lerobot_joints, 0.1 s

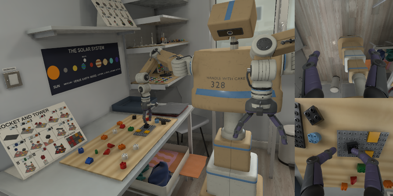R joints 71 135 -113 124 -51 -7 72, -8 -552 58, 0 0 -100, 100 3 0, 39, tips 0 -28 146, 0 27 146. L joints 120 9 -110 94 -73 27 -97, 391 120 234, 0 0 -100, 0 -100 0, 126, tips 0 75 146, 0 -74 147. Torso joints 504. Base. Camera 1113 109 591, -83 -48 -27, -47 87 -10
{"right_j1.pos": 71.4, "right_j2.pos": 135.4, "right_j3.pos": -112.7, "right_j4.pos": 124.2, "right_j5.pos": -51.5, "right_j6.pos": -7.2, "right_j7.pos": 71.7, "right_grip.pos": 31, "right_thumb_x.pos": 0.0, "right_thumb_y.pos": -27.9, "right_thumb_z.pos": 146.0, "right_index_x.pos": 0.0, "right_index_y.pos": 27.4, "right_index_z.pos": 146.4, "left_j1.pos": 120.0, "left_j2.pos": 9.3, "left_j3.pos": -109.7, "left_j4.pos": 93.8, "left_j5.pos": -73.4, "left_j6.pos": 27.5, "left_j7.pos": -96.5, "left_grip.pos": 100, "left_thumb_x.pos": 0.0, "left_thumb_y.pos": 74.6, "left_thumb_z.pos": 146.0, "left_index_x.pos": 0.0, "left_index_y.pos": -74.1, "left_index_z.pos": 146.5, "t1.pos": 503.6, "forward.pos": 0.0, "left.pos": 0.0, "turn_left.pos": 0.0}

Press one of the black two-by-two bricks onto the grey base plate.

{"right_j1.pos": 70.4, "right_j2.pos": 132.7, "right_j3.pos": -110.4, "right_j4.pos": 124.7, "right_j5.pos": -52.4, "right_j6.pos": -7.1, "right_j7.pos": 69.3, "right_grip.pos": 31, "right_thumb_x.pos": 0.0, "right_thumb_y.pos": -28.3, "right_thumb_z.pos": 146.1, "right_index_x.pos": 0.0, "right_index_y.pos": 27.3, "right_index_z.pos": 146.5, "left_j1.pos": 120.0, "left_j2.pos": 9.3, "left_j3.pos": -109.8, "left_j4.pos": 93.7, "left_j5.pos": -73.4, "left_j6.pos": 27.5, "left_j7.pos": -96.6, "left_grip.pos": 100, "left_thumb_x.pos": 0.0, "left_thumb_y.pos": 74.6, "left_thumb_z.pos": 146.0, "left_index_x.pos": 0.0, "left_index_y.pos": -74.1, "left_index_z.pos": 146.5, "t1.pos": 503.6, "forward.pos": 0.0, "left.pos": 0.0, "turn_left.pos": 0.0}
